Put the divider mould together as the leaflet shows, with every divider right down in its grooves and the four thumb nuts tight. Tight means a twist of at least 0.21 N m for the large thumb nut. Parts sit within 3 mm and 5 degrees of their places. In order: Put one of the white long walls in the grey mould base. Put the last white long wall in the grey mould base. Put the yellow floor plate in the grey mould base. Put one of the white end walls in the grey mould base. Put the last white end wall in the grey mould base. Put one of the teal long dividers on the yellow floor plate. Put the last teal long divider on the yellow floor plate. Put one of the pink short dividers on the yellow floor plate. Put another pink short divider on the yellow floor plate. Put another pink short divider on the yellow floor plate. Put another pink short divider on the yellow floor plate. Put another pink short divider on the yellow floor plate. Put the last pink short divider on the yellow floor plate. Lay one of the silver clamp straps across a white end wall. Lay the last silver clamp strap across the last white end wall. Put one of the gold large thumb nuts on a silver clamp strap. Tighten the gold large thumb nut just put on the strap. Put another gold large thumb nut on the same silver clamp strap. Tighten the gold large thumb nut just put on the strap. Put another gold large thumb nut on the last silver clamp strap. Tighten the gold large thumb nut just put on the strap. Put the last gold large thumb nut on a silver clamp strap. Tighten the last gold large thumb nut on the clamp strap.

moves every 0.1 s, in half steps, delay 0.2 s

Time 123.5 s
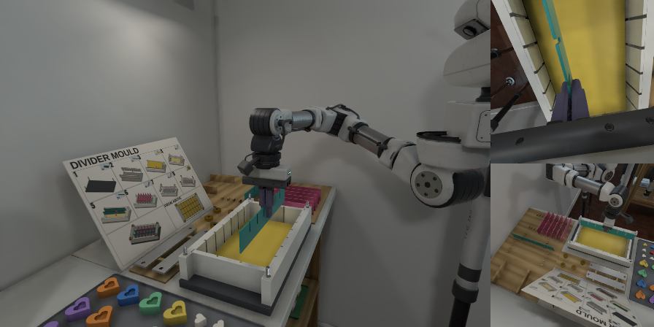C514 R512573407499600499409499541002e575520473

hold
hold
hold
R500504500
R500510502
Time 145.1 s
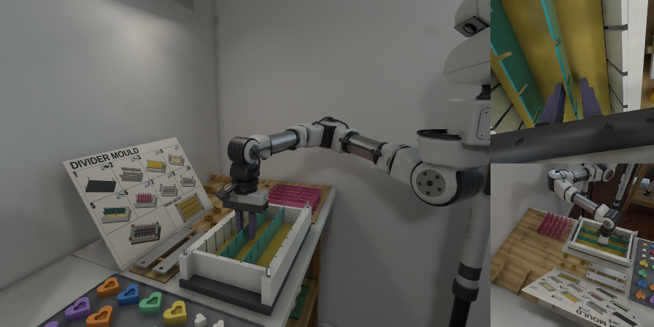C514 R498589412499600500409500541022e567529472

R502486500
R502472500
R502456500
R502446500
R502440501500504500500
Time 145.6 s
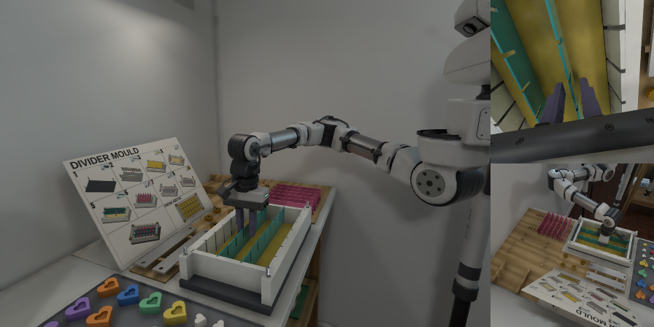C514 R499586412499600500409500541022e568527472

R501442506500510500500
R503456512500520500500
R508472515500528500503
R508482516500534500500
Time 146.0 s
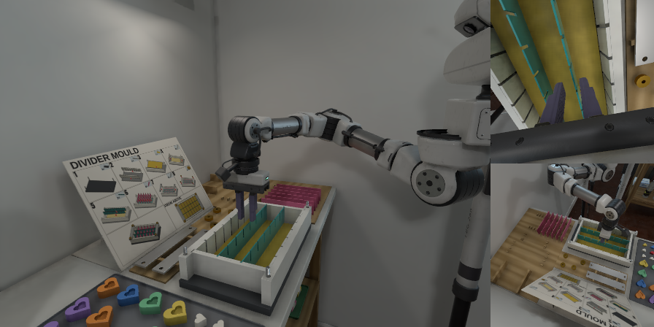C514 R499574413499600500411499545022e569521471

R511484518500536500500
R509486520500538500500
R509488520500536500503
R509488520500536500495
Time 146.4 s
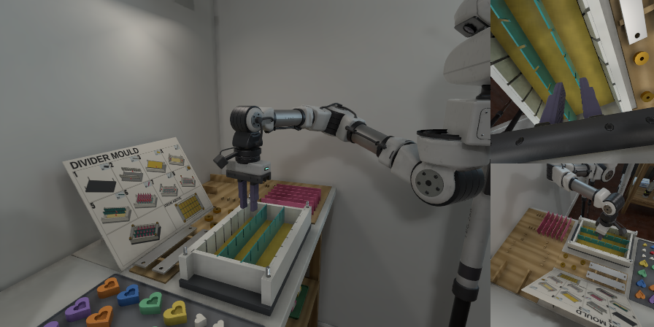C514 R501569417499600500427499568025e574517472

R512488522500536500500
R512488522500536500500
R509490520500536500505
R507490519500536500500e517494502
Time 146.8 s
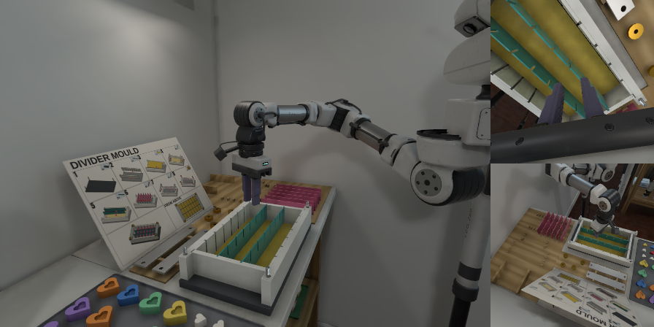C514 R503567421499600500444499583025e578514473

R507490519500536500500e514506505
R508488516500532498500
R508488516500528500500
R508490515500524500500
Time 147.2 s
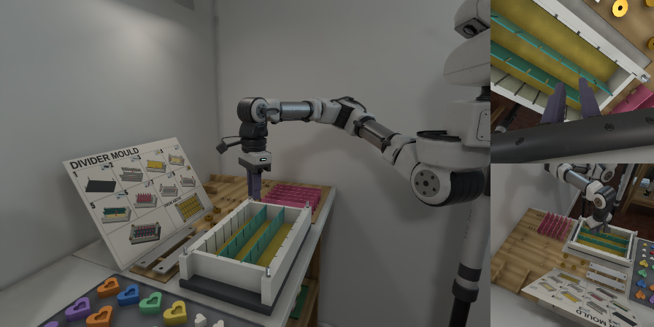C514 R505565425499600500467500594020e582514474

R507492513500522500500
R505494511500518500500
R504496509500514500500
R503496505500510500500
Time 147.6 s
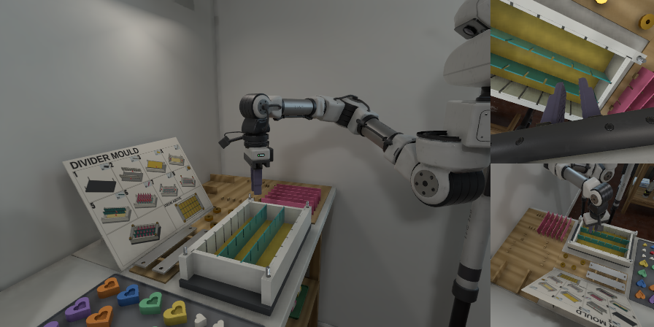C514 R506563428499600500485500599020e585512474

R500496502500508500500
hold
hold
hold
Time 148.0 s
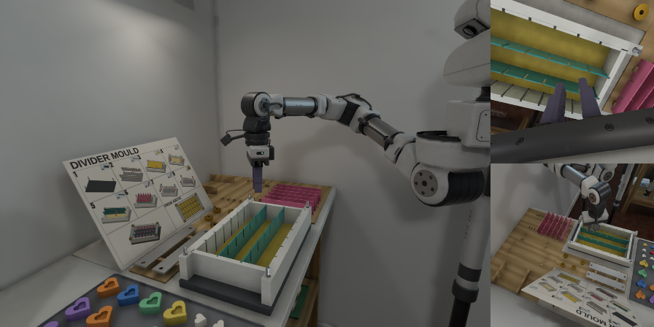C514 R507562429499600500491500600020e586511474

R509502510500502500500
R518504522500506500500
R526504537500508500500
R528502545500510500500
R533506558500514500500
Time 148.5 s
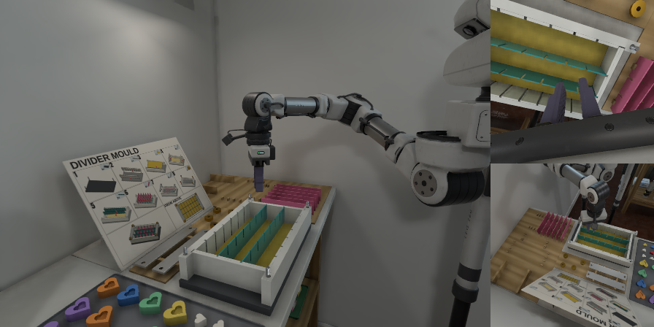C514 R509563432499600500494500600020e590511475

R540510568500516500500
R544512578500516498500
R547512579500518498500
R545514580500518500500
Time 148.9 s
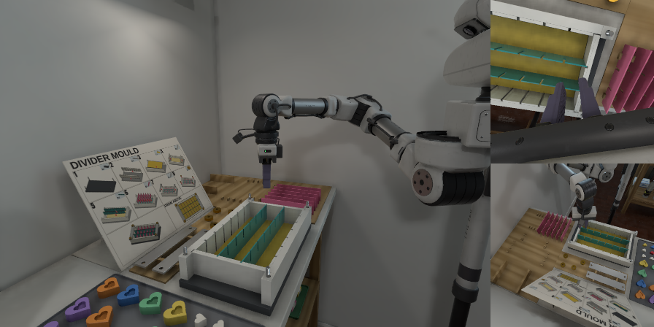C514 R516564445499600500504500600020e602513478

R545514580500518500500
R544510578500518500500
R546506575500518500500
R548506577502518500500
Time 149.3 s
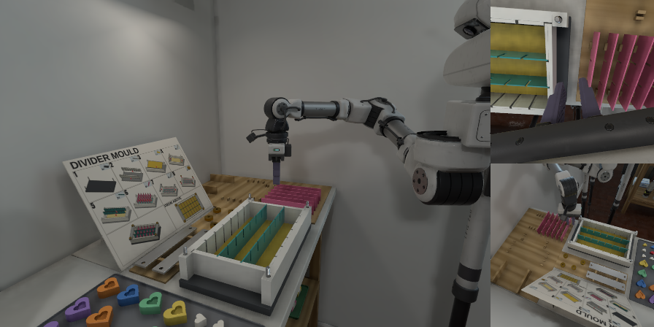C514 R526567461499600500516500599020e616516480

R551506580502518500500
R550506582500518500500
R547508581500518500500
R544510578500518498500
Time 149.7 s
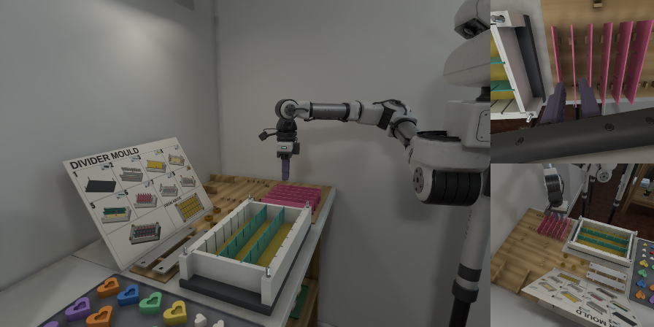C514 R536568477499600500529500596020e628518479

R541514572500516498500
R534524562502512500500
R527536551
R522540540500502500500e516530504
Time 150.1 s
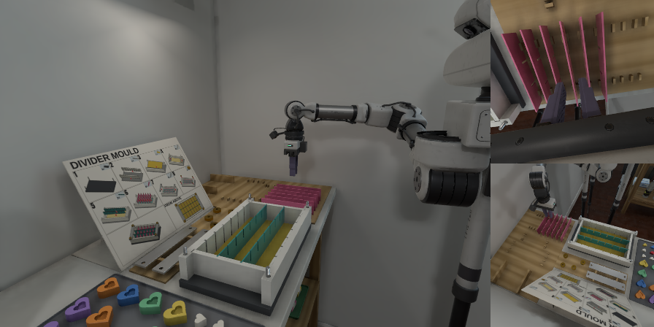C514 R544570493499600500540501592020e634521479

R517538533
R513532526
R511528520
R507520513
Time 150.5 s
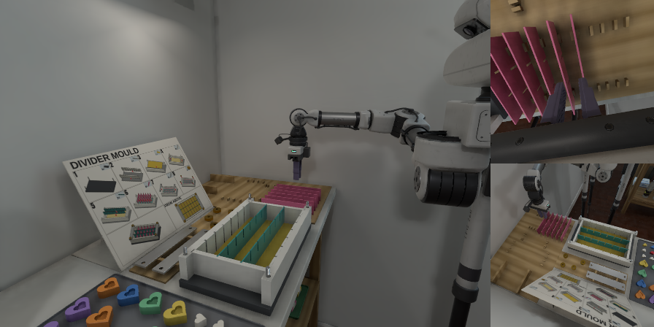C514 R549578501499600500542501591020e637526479

R504516509
R501508506
hold
hold
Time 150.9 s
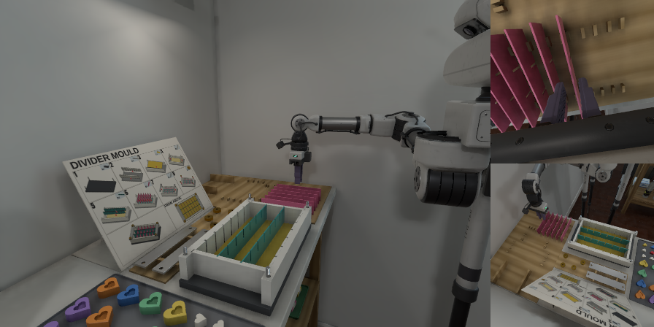C514 R550582504499600500542500591020e638528480

hold
R500510498500500500503
R500524498
R497536497
R497538497502500500495
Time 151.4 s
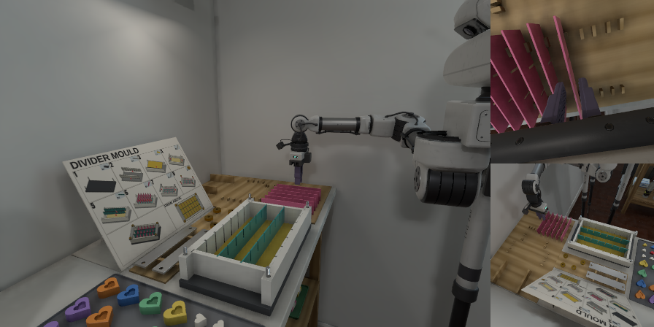C514 R550584503499600500542500591020e638529480

R497536497
R501530498
R502524500500500500505
R502516501
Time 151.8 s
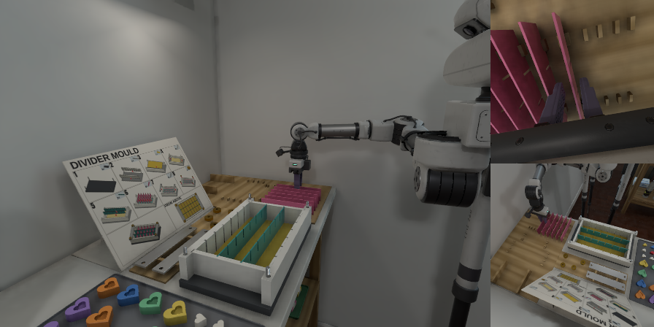C514 R550591503500600501542499591021e638532480

hold
hold
R500500500500500500482
hold
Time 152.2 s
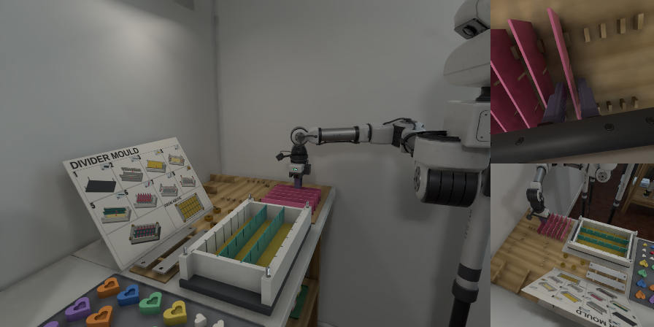C514 R550594503500600501542499591018e638533480

hold
hold
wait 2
R498488499
R498474499
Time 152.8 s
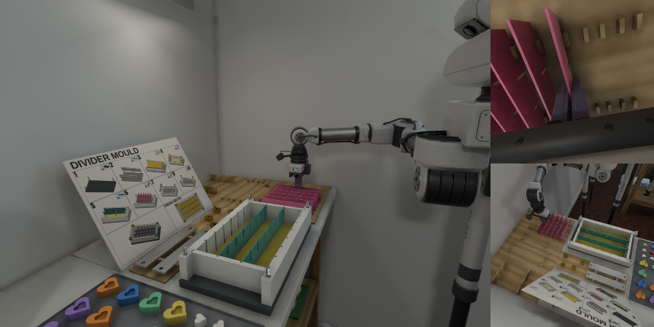C514 R550594503500600501542499591002e638533480

R497456497
R499446496
R500440498
R502440500
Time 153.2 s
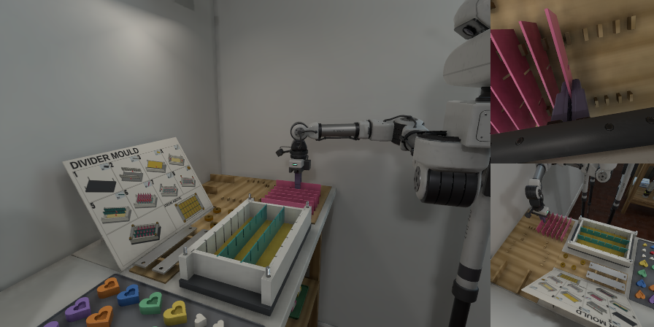C514 R550586503500600501542499591002e637529480

R502438500
R502440500
R494448493
R489462482
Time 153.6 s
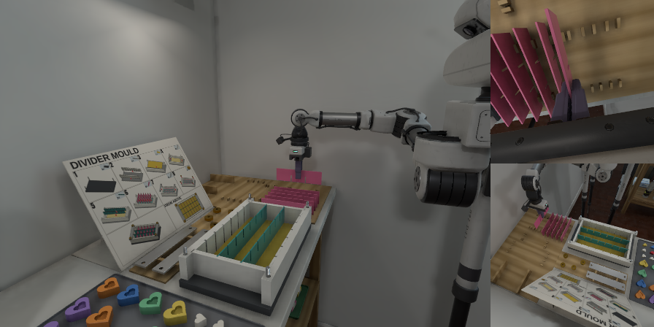C514 R550574502500600501542499591002e637523478

R480476460
R472488439
R465496424
R459500418
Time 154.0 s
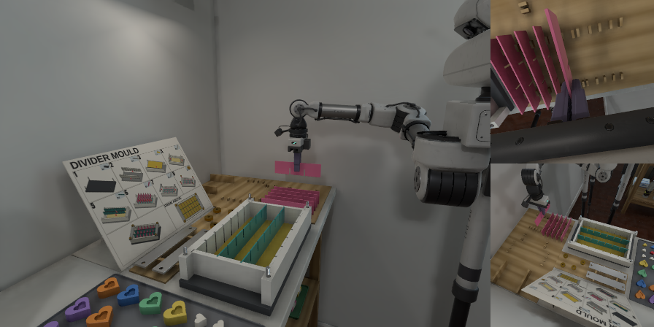C514 R546568495500600501542499591002e635519478

R458502414
R457500412
R458498414
R458496414
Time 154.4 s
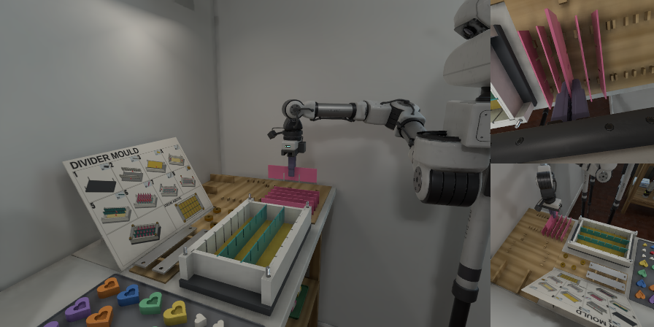C514 R538568477500600501542499591002e628516478

R458500416
R458502416e446500505
R460502413e437524514
R462500413
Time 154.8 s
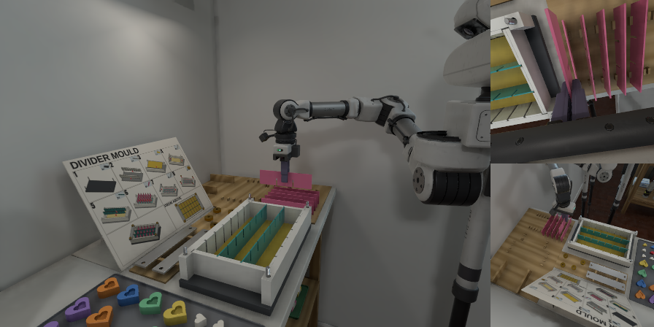C514 R529568460500600501542499591002e617514479

R462500415
R461498417e432490492
R459498418
R455500420e421508491
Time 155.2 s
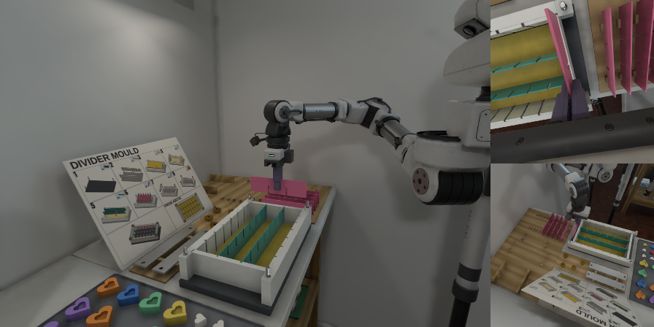C514 R520568440500600501542499591002e603515479

R455500419e415520490
R456500414
R459500420
R466502428
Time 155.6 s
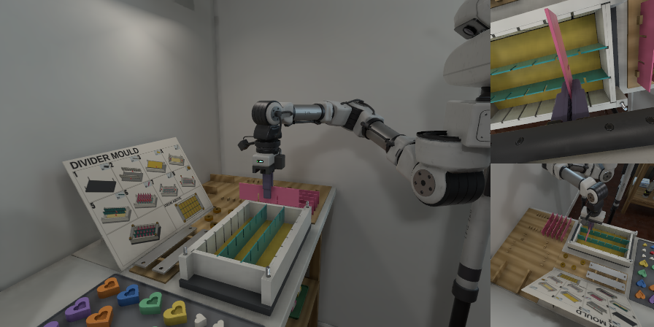C514 R512568425500600501542499591002e586516476

R469500436499500502500
R473498443
R478500454
R483506465
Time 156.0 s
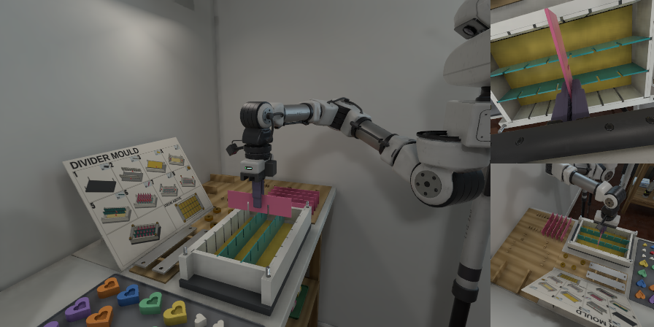C514 R505568410499600501542500591002e574514470

R488512476
R494518485
R498522490
R500524494
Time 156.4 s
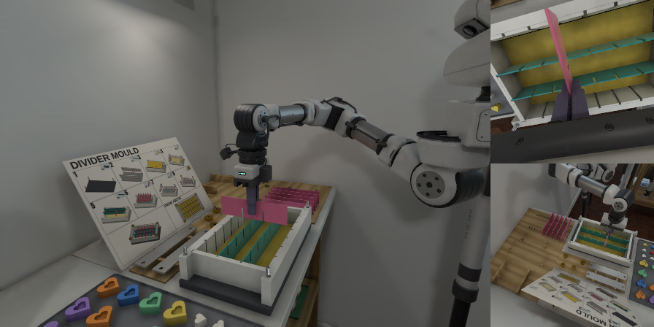C514 R503570406499600500542500591002e569514467

R501520498
R502516500
hold
hold
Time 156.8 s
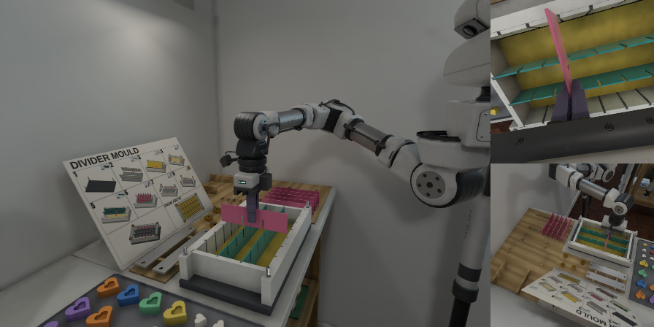C514 R503574405499600500542500591002e568516468

hold
R500506502
R500510502
R500512502
R500508500e494510501
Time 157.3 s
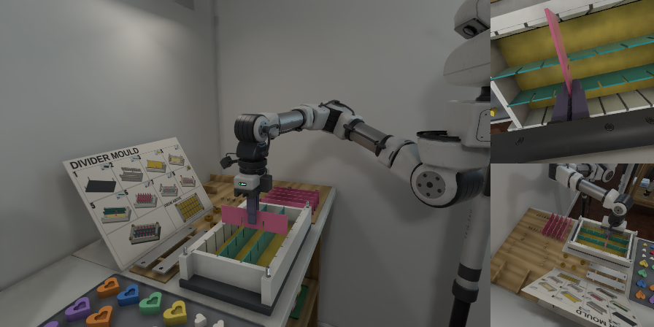C514 R503576405499600500542500591002e568516468

R500506500
R500506500
R500506500
R500506500
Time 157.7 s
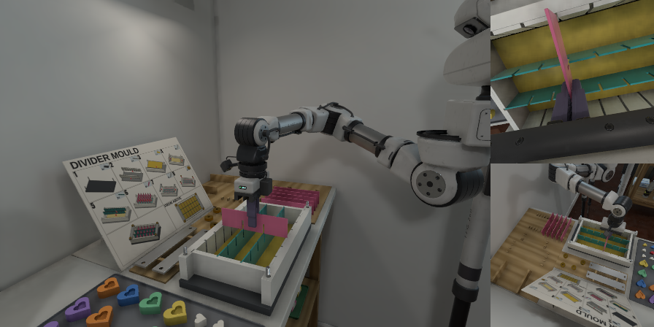C514 R503577405499600500542500591002e568518469

hold
hold
hold
R498508500501498498500
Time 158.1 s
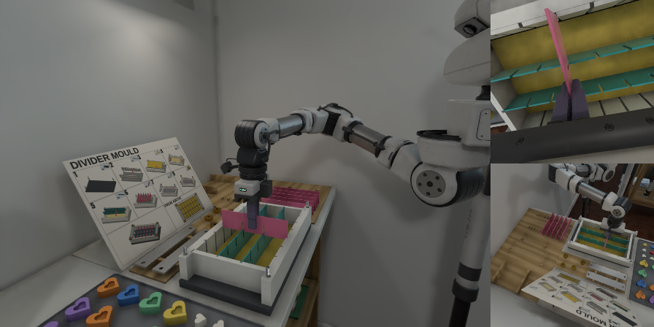C514 R503578405499600500542500591002e568518469

R498518500
R500522500
R502520500
R500514500
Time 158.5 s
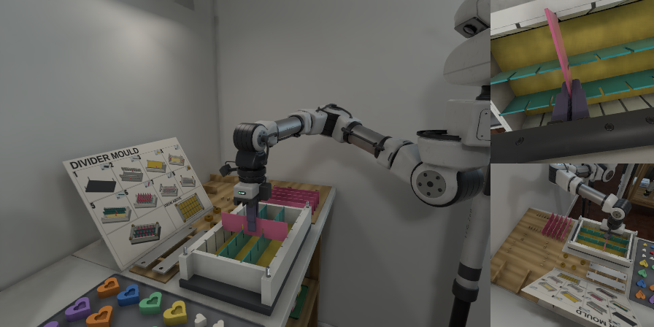C514 R503581405500600501541499591002e567519469

R500512502
R500508500
R500508500
R500506500
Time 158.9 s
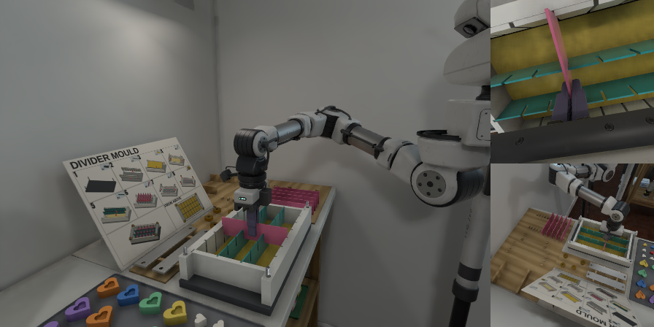C514 R503584405500600501541499591002e567520469

R500506500
R501504498
hold
R500500500
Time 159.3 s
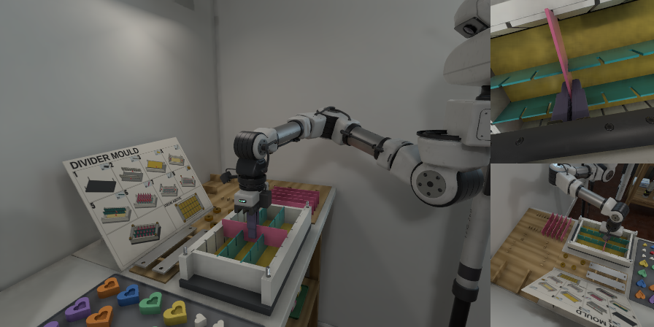C514 R503585405500600501541499591002e566521469

hold
R500500500
R500506500
R500512500
R500518500
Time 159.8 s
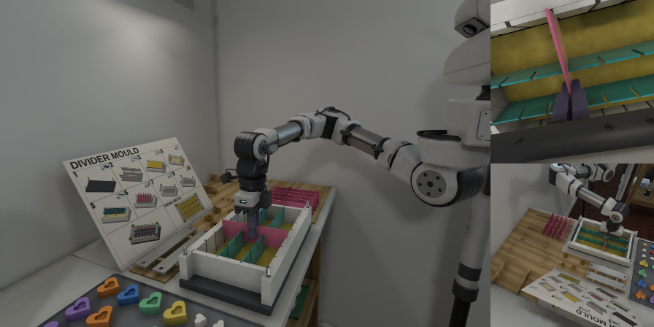C514 R503585405500600501541499591002e566521469

R500518500
R500516500
R500512502
hold
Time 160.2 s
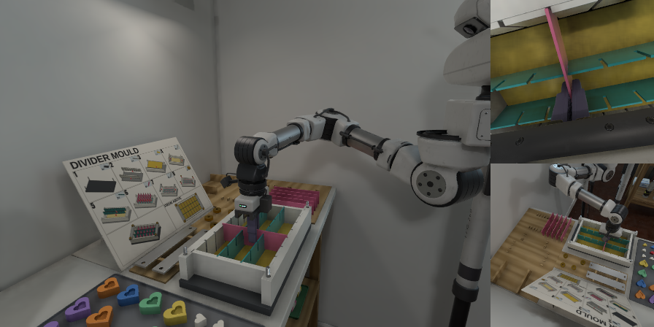C514 R503589405500600501541499591002e566523469

R500504502
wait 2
R500502500500500500518
hold
R500500500
hold
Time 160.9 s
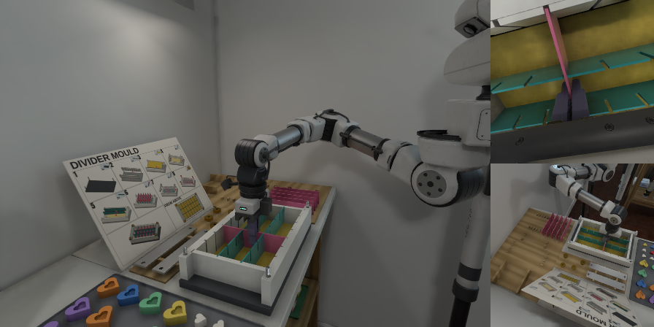C514 R503590405500600501541499591002e566523469

hold
hold
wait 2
R500488500
R500474500
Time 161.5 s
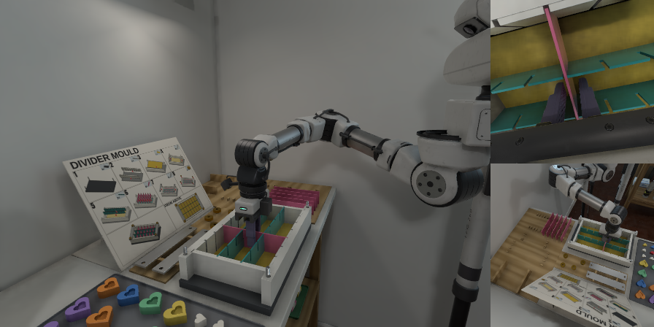C514 R503589405500600501541499591020e566523469

R500458500
R500448500
R501438504
R507436513
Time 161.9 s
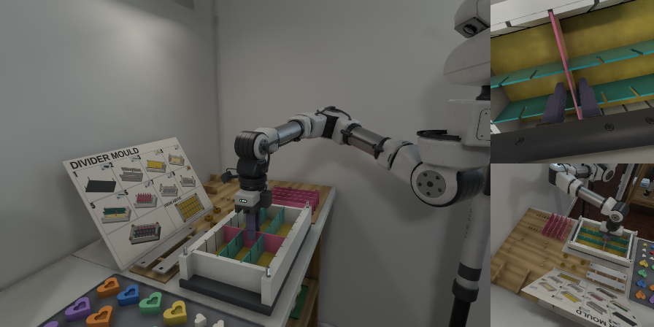C514 R503580405500600501541499591020e567519469

R517452533
R524472556
R532490570
R536498580e570516534
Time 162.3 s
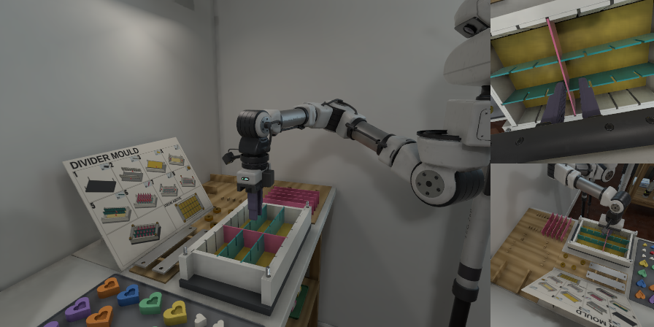C514 R506572412500600501541499591020e574515471

R539500581
R538500579
R539498581
R538500585
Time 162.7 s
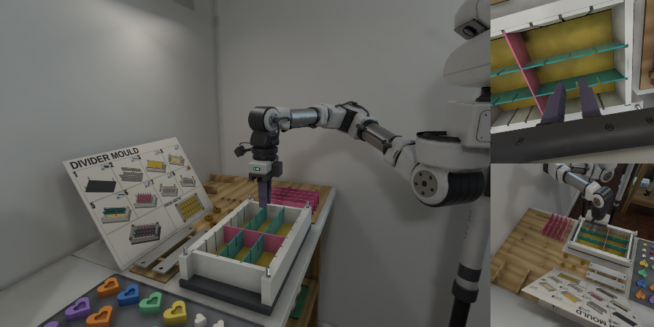C514 R514571428500600501541500591020e589518478

R538502587500502500500
R540502587
R542500586
R544498586
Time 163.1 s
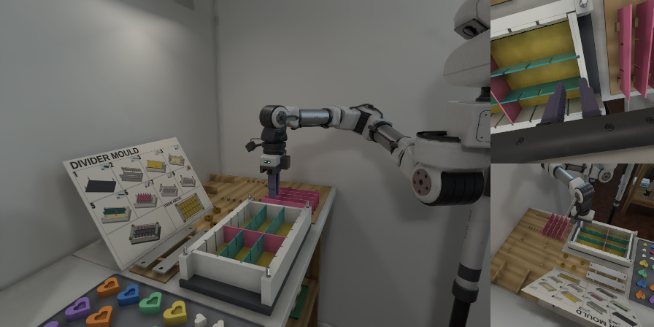C514 R522571446499600500542500591020e605521481

R542498586
R540500587
R540502587
R540502585
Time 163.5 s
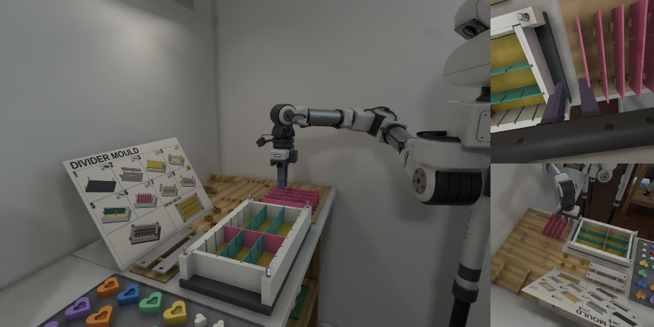C514 R530571464499600500542500591020e619524482

R539502583
R537502583e539518499
R536502580
R535502574
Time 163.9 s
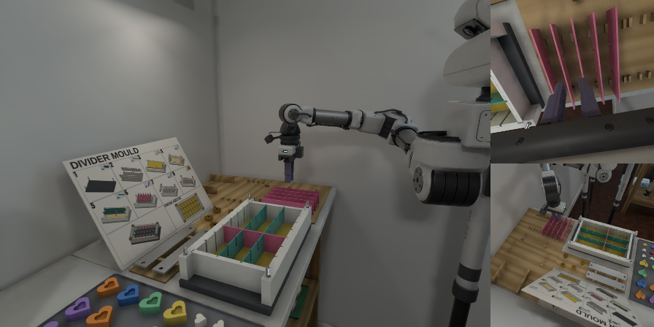C514 R539572481499600500542500591020e628527482

R532510560
R526520545
R517532529
R510536514
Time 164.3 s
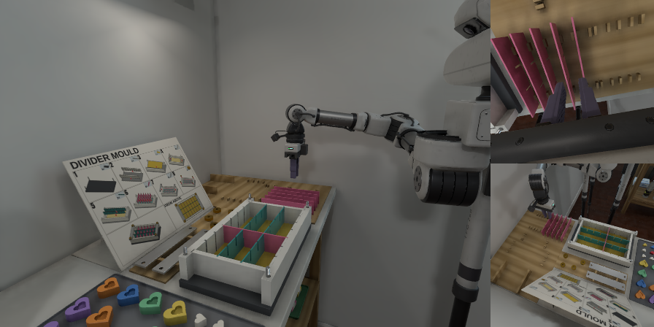C514 R545574494500600500542500591020e634530481

R503536505
R500532502
R500524500
R500516498
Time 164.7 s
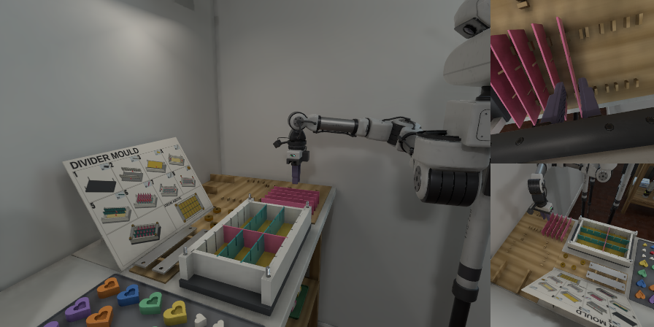C514 R546581496500600500542500591020e635533481

R501510498
hold
R500500500
hold
